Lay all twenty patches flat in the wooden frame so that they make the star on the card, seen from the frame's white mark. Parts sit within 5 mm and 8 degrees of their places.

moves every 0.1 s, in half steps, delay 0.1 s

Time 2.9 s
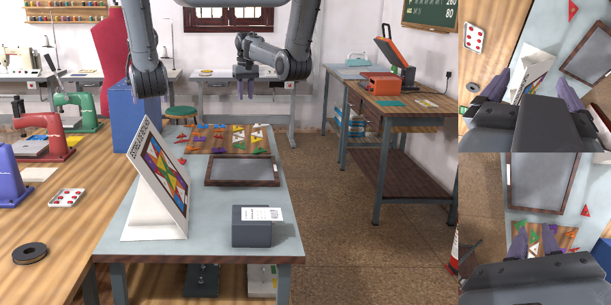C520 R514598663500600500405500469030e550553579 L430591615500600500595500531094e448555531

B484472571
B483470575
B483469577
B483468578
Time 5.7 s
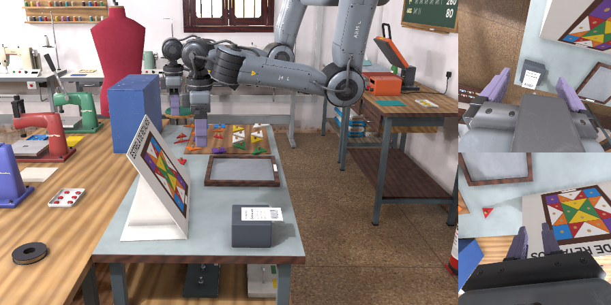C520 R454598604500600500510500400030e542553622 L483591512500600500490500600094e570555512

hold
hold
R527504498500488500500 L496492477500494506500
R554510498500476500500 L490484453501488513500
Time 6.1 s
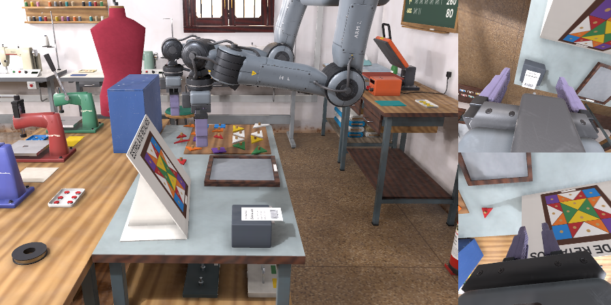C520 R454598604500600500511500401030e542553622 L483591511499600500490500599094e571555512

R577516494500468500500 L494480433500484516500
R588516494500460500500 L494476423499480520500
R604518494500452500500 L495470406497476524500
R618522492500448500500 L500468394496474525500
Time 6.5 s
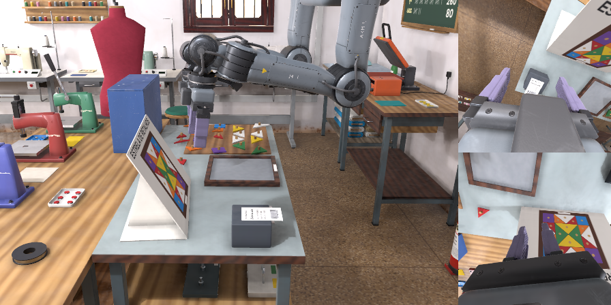C520 R472601603500600500538500408030e558555624 L481586495486599499476498597094e574555511

R624524492500446500500 L509466389494472527500
R624522492500446497500 L516464388490472528500
R622522494500446497500 L521464388487472525500
R621522492500446500500 L527462388487472525500
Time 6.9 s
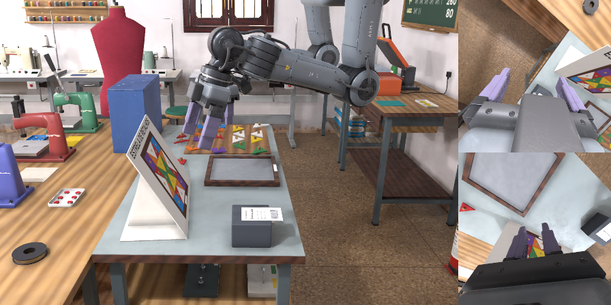C520 R500606601500600500573500431030e583553629 L483578470467594489457496590094e579555511

R622522494500444500500 L537462390484472524500
R624522495500444500500 L547464392483472523500
R622522491500446500500 L554462392482470521500
R615522492499448498500 L557464402480472520500
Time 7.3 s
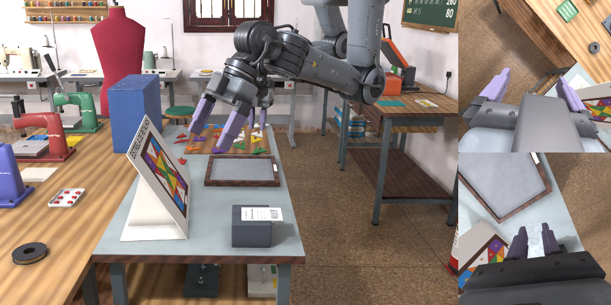C520 R531612599499600501596501473030e599542655 L494569443455583467437496577094e585555514

R600520492499456498500 L553468418482476516500
R581514493499464498500 L548474437484480512500e551494476
R568514493499468498500 L545476442485482510500e554492474
R567514492499472498500 L546478446487484509500e544492483
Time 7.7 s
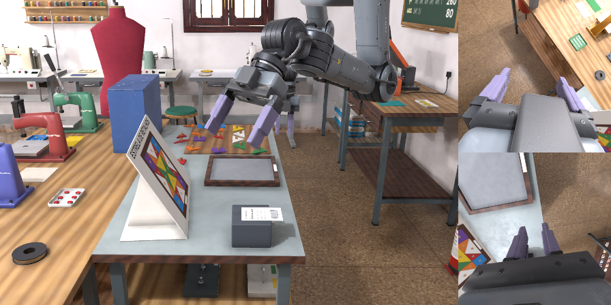C520 R549615598500600500600500501030e588536674 L503563429453574452426498568094e591554512

R558512500500474500500 L540480457488486508500e538492488
R552512499500476500500 L538482461488486505500e539490490
R553512496500476500500 L541482462488486505500e537488491
R538508498500482500500 L532488472491490505500e529492493
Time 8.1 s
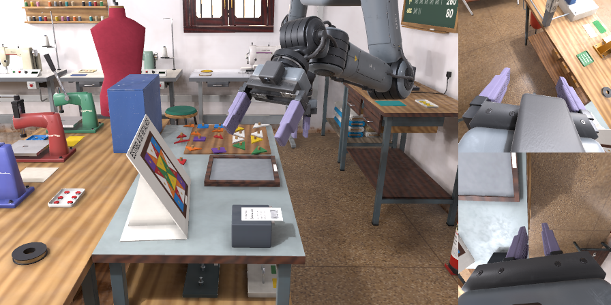C520 R563617597500600500598500521030e565534683 L513559419456567440419500559094e599552509

R517504501 Le513496497
L502500499
hold
hold
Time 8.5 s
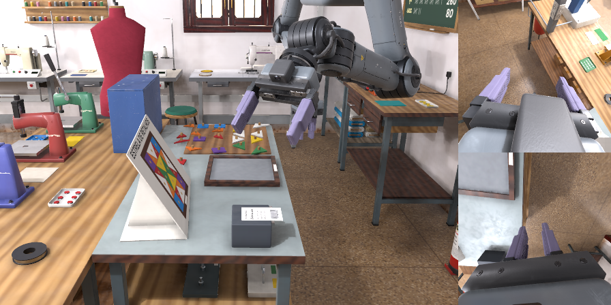C520 R566618597500600500596500527030e556534682 L515558416457564437417500556094e603551509

R498500507500496500500
R493498519500492500500 L500500500
R481496546500484500500
R469496577500472500500e492442555
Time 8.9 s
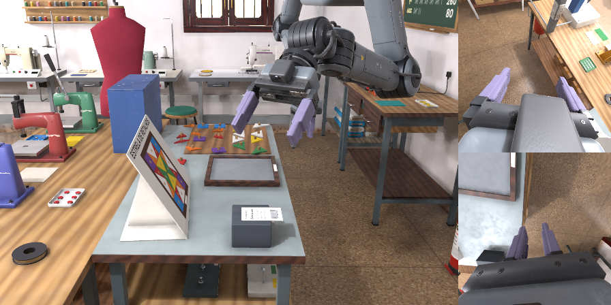C520 R565618600500600500595500531030e556533684 L515558416457564437417500556094e603551509

R458494601500462500500e479422564
R453492613500456500500
R454492615500454500500
R456492616500456500500
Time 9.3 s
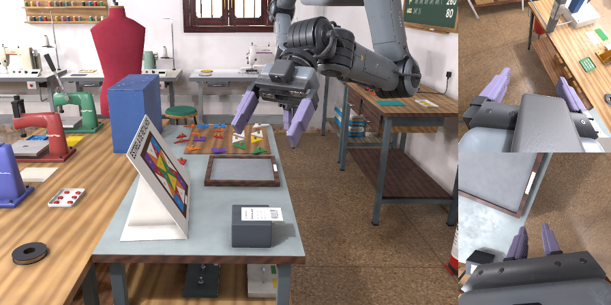C520 R556616623500600500581500558030e553516697 L515558416457564437417500556094e603551509

R453492616500456500500
R451492617500454500500
R453492619500454500500
R454490617500456500500
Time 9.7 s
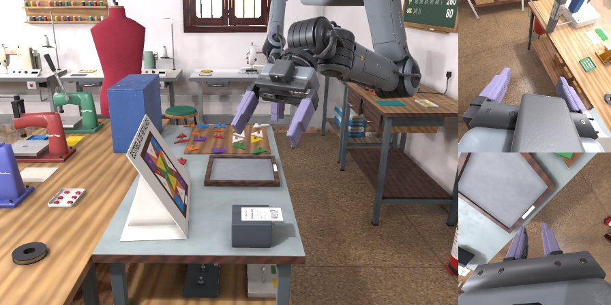C520 R545615649500600500556500583030e551494707 L515558416457564437417500556094e603551509

R453492616500456500500
R453492616500454500500
R454492617500454500500
R453492616500456500500
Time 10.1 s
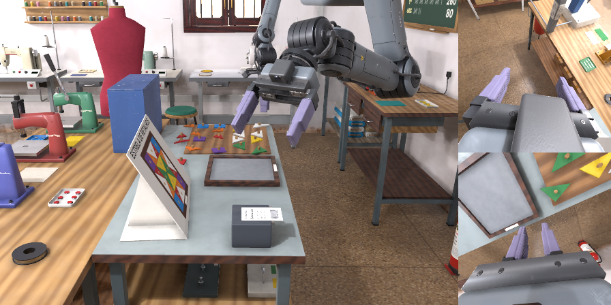C520 R535613675500600500524500597030e553478710 L515558416457564437417500556094e603551509

R453492616500456500500
R453490616500454500500
R453490616500454500500
R453492616501454502500
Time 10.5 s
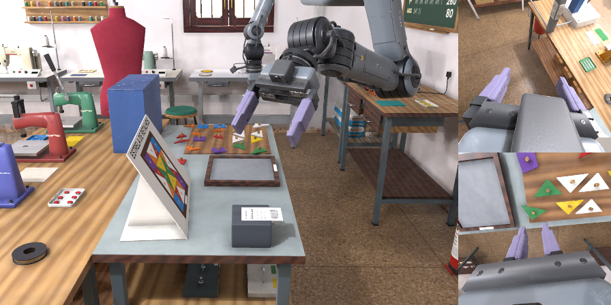C520 R525611702500600499489501599030e553472710 L515558416457564437417500556094e603551509

R454492617501454502500
R454492617502456499500
R454492612502456499500
R456492605500458500500
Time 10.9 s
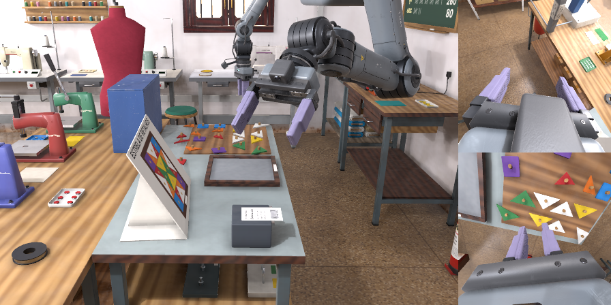C520 R514609728500600500455500589030e552475710 L515558416457564437417500556094e603551509

R464494590500464500500
R473496569501474502500
R483498544503484500500
R492498521502492499500
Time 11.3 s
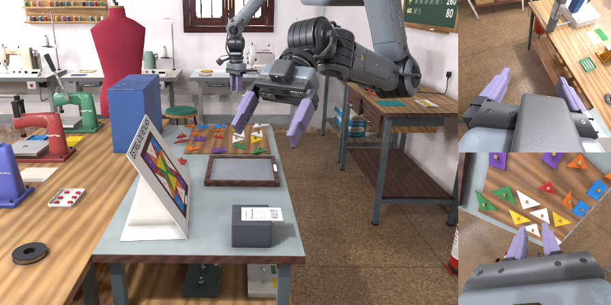C520 R507608746500600500435500576030e548485708 L515558416457564437417500556094e603551509

R497500508
hold
hold
hold
B505500501
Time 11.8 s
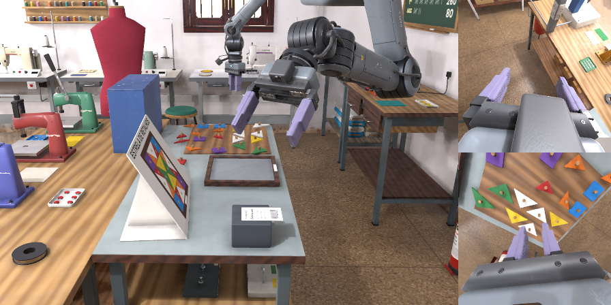C520 R506608747500600500434500575030e546488707 L515558416457564437417500556094e603551509

B518500505
B533501510
B545501513
B551501514
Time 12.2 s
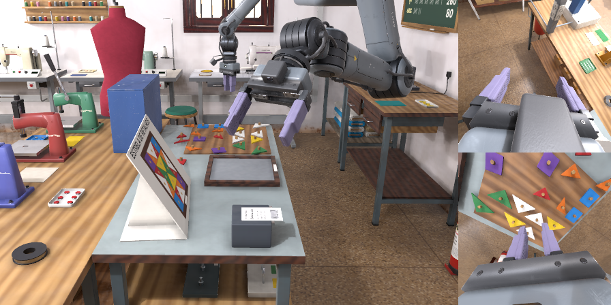C520 R497608746500600500432500574030e537487706 L511558415458564436417500555094e596551508

B550501513
B542501512
B529500508
B512500503
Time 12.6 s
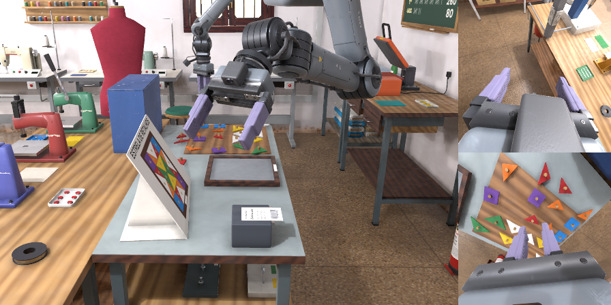C520 R467608739500600500429500571030e510487701 L495558409460564434414500552094e577551506

hold
hold
hold
hold
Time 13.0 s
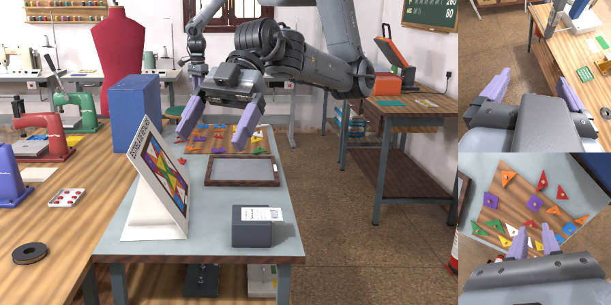C520 R464608738501600500429500571030e506487701 L493558408461564434414500551094e575551506

hold
hold
R500504500 L500506500
R500514500e500514500 L500514500e500514500
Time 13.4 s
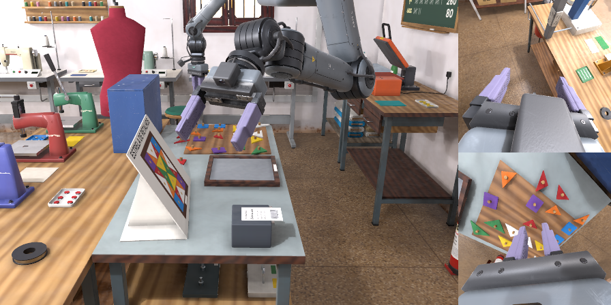C520 R464608738500600500429500571030e506487701 L493558408461564434414500551094e575551506

R500528500e500528500 L500526500e499530498
R500536500e501536502 L500536500e499540498
R500542500e500542500 L500542500e500540500
R500552500e497552497 L500552500e504538502
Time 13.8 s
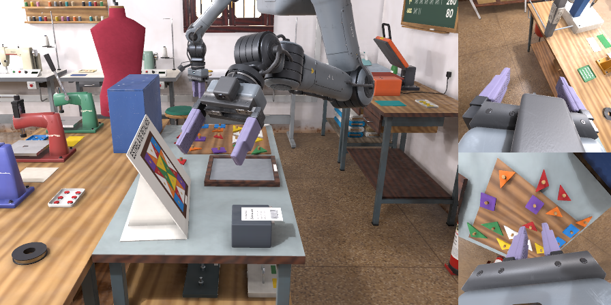C520 R464615738500600500429500571030e506493701 L493565408461564434414500551094e575556506

R500548500e497548497 L500548500e504538502
R500540500e500540500 L500538500e500540500
R498538501e500538500 L500538500e500540500
R502540499e500540500 L500540500e500540500
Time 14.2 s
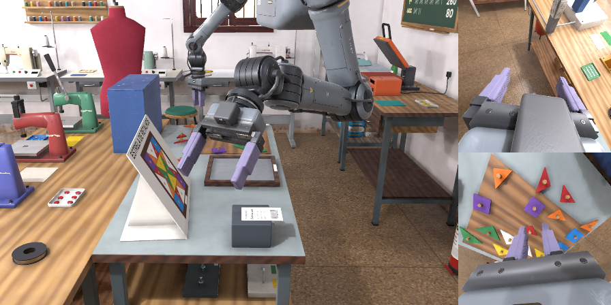C520 R464625738500600500429500571030e505504700 L493575408461564434414500551094e575565506

R502542499e500540500 L500540500e500540500
R500538500e500538500 L500538500e500540500
R497538500e500538500 L500538500e500540500
R500540500e500540500 L500540500e500540500
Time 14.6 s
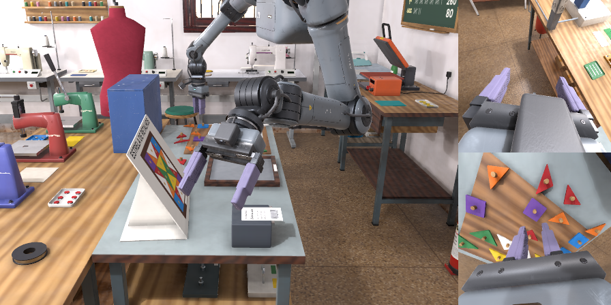C520 R464634738500600500429500571030e505512700 L493584408461564434414500551094e576574506

R500540500e500540500 L500540500e500540500
R500540500e500540500 L500540500e500540500
R500538500e500538500 L500538500e499540498
R500538500e500538500 L500538500e499540498
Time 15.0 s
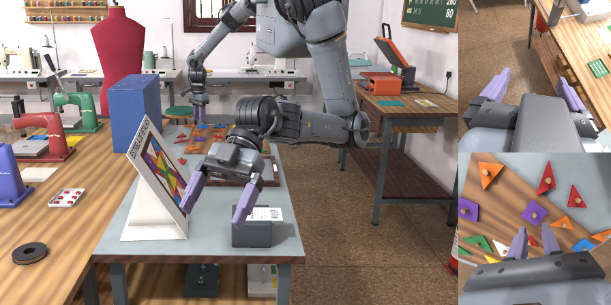C520 R464643738500600500429500571030e505522700 L493593408461564434414500551094e576583506

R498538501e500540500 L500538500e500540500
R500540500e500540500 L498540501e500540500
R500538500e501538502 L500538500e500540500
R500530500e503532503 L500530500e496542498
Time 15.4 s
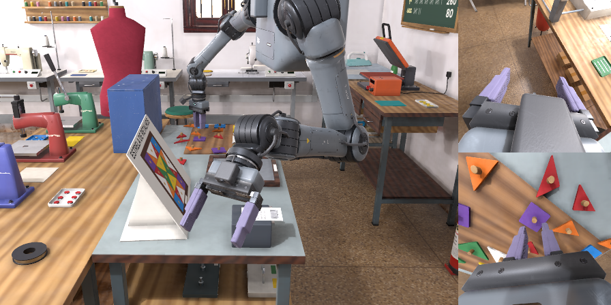C520 R464652738500600500429500571030e505530700 L493602408461564434414500551094e576592506

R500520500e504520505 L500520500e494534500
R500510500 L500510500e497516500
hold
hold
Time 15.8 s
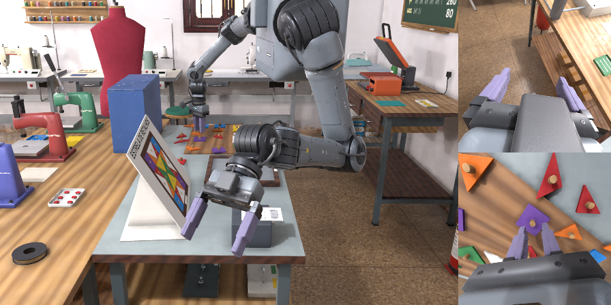C520 R464655738500600500429500571030e506535701 L493605408461564434414500551094e575599506

hold
hold
R505506490
R508510479
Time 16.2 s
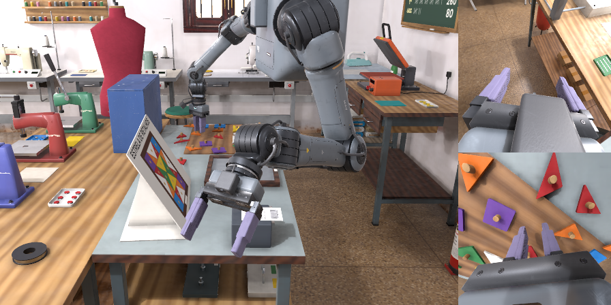C520 R464656738500600500429500571030e506535701 L493606408461564434414500551094e575599506

R515510468
R515508463
R513508473
R505512488
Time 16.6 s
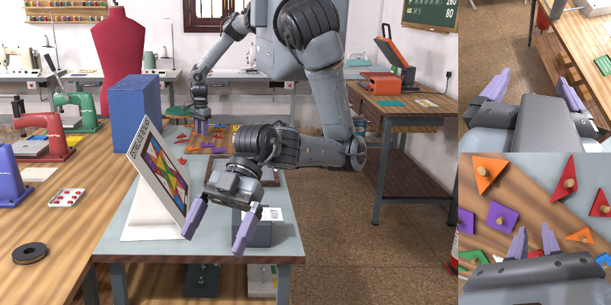C520 R467658731500600500429500570030e508532702 L493606408461564434414500551094e575599506

R502516496
R500520497
R500520500
R500518500
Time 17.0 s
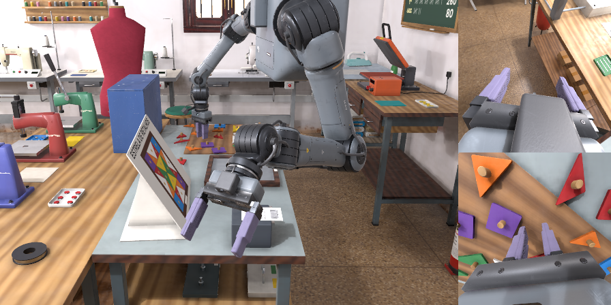C520 R467661730500600500429500571030e508534702 L493606408461564434414500551094e575599506

R500512500
R500504500
hold
R500500500501500502470
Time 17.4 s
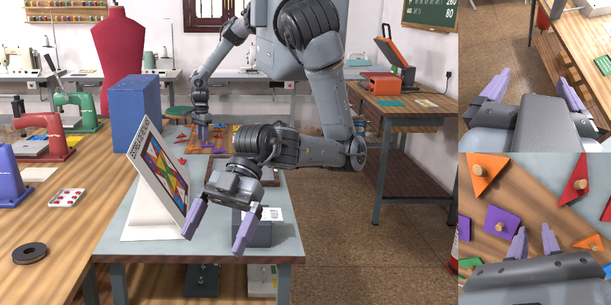C520 R467663730500600500429500571030e507536701 L493606408461564434414500551094e575599506

R500500500
R500500500500500500500
R498500501
hold
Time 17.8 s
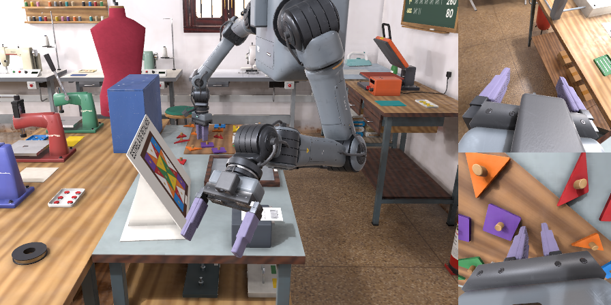C520 R467663730500600500429500571020e507536701 L493606408461564434414500551094e575599506

hold
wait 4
R500500500500500500530
hold
hold
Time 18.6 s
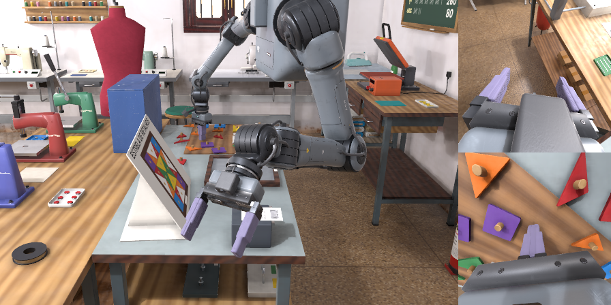C520 R467663730500600500429500571000e507536701 L493606408461564434414500551094e575599506

hold
hold
hold
R500496500
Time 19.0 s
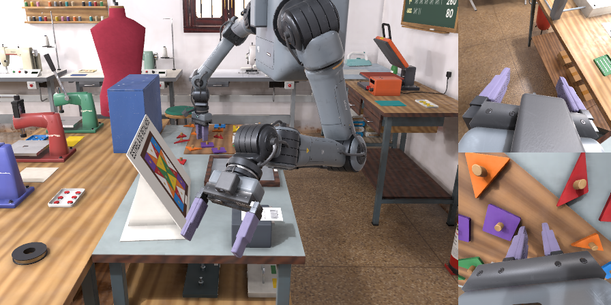C520 R467663730500600500429500571030e507536701 L493606408461564434414500551094e575599506

R500488500
R500480500
R500474500
R500478500
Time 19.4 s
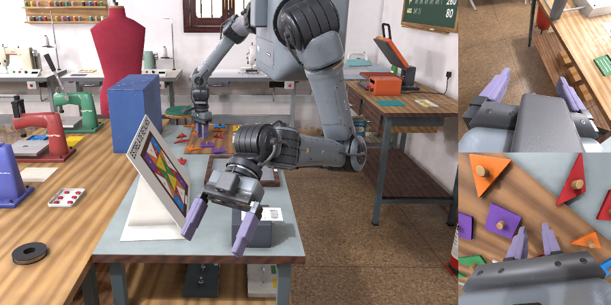C520 R467661730500600500429500571030e508534702 L493606408461564434414500551094e575599506

R500488500
hold
hold
hold
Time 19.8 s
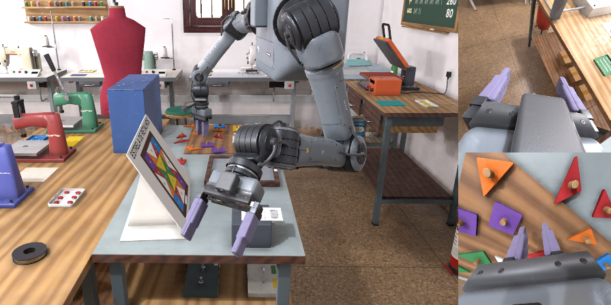C520 R467658730500600500429500571030e509531702 L493606408461564434414500551094e575599506

R510500484
R518500463
R529500442
R534500433
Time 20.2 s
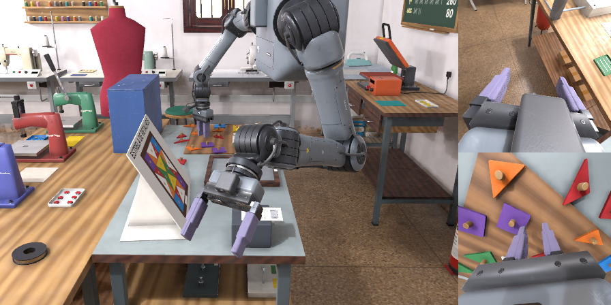C520 R470658724500600500429500570030e510528703 L493606408461564434414500551094e575599506

R525504449
R511508477
R503514495
R502520499
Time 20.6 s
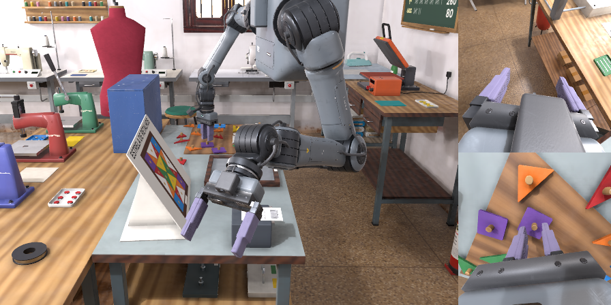C520 R474659715500600501429499571030e511524704 L493606408461564434414500551094e575599506

R500522500
R499518498
R500510500
hold
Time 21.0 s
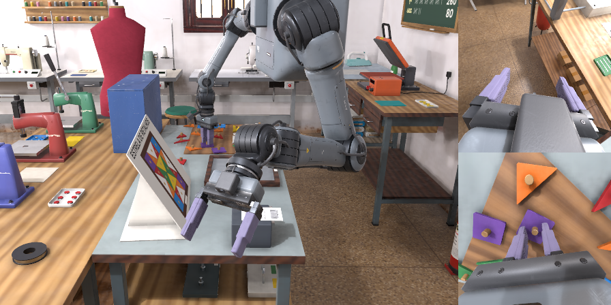C520 R474663715500600500429500571030e510528703 L493606408461564434414500551094e575599506

hold
R500500500500500500470
hold
hold
hold
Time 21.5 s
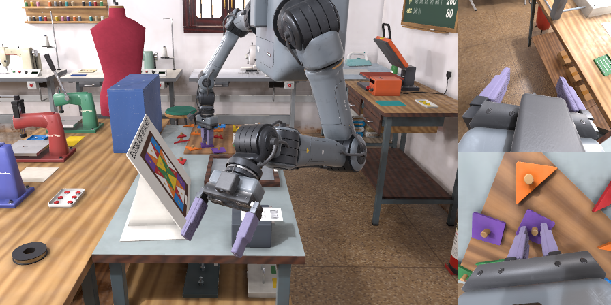C520 R474663715500600500429500571019e510528703 L493606408461564434414500551094e575599506

hold
R500502500
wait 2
R500486500
R500470497
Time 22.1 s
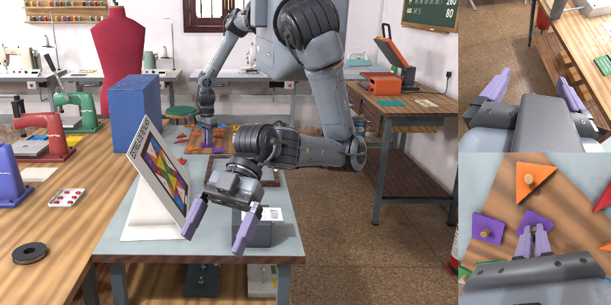C520 R474663715500600500429500570011e510528703 L493606408461564434414500551094e575599506

R501460489
R503460473
R509470444500504500500
R514480413
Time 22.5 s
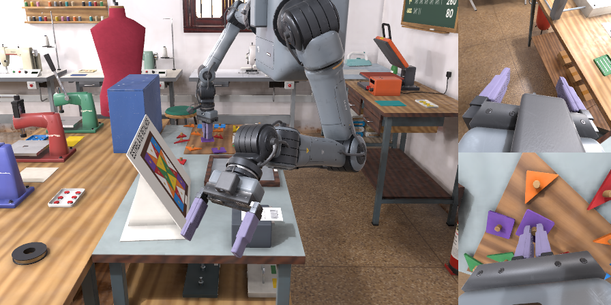C520 R475655711500600501429499571011e512520704 L493606408461564434414500551094e575599506

R518490391499504498500
R520496384499506498500
R519498382500506500500
R520500381500504500500
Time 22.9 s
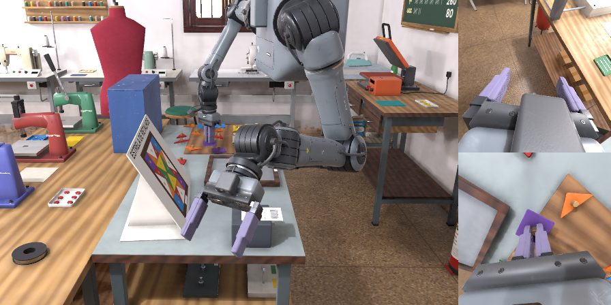C520 R479652687500600500432500574011e512517704 L493606408461564434414500551094e575599506

R520502381498504501500
R519500382498506501500
R519500382499506498500
R520502381499504498500
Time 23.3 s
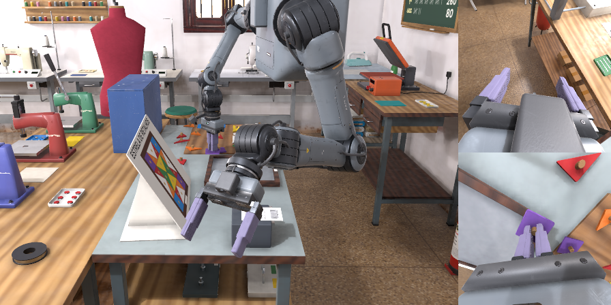C520 R484652657500600500436500577011e510528703 L493606408461564434414500551094e575599506

R520504381500504500500
R519506382500506500500
R519508388500506500500e467598457
R517508395502504499500e462596451
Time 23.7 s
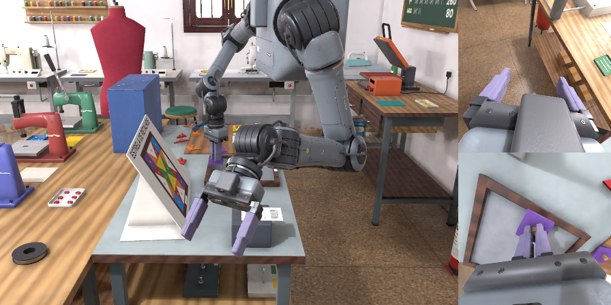C520 R488653634500600499439500579011e506543699 L493606408461564434414500551094e575599506

R512508417500502500500
R509508441500502500500
R508504469
R504502486
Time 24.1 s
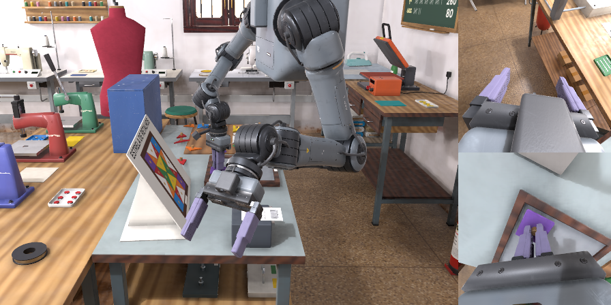C520 R490655617500600500440500580011e500560689 L493606408461564434414500551094e575599506

hold
hold
hold
R498510501
R497520503
